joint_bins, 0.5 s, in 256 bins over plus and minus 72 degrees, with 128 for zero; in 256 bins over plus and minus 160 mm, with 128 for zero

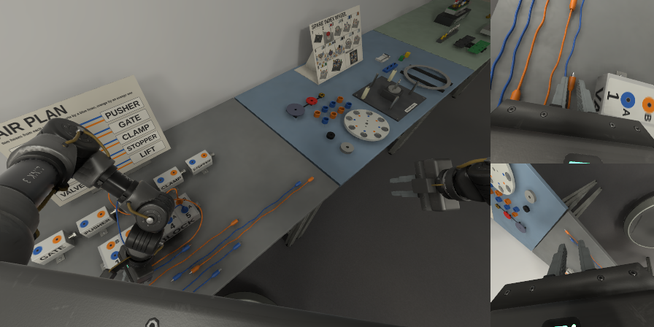R joints 46 68 -45 126 -71 -19 31, 472 -345 246, 42 29 -86, -86 -18 -48, 22. L joints 66 30 -135 115 -71 -17 139, 181 364 18, -43 38 -82, 66 75 0, 18. Torso joints 886. Base. Camera 123 10 752, 59 8 -81, 14 -99 0

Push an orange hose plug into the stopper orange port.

128 128 128 128 128 128 128 52 128 128 128 128 128 128 128 3 128 128 128 128
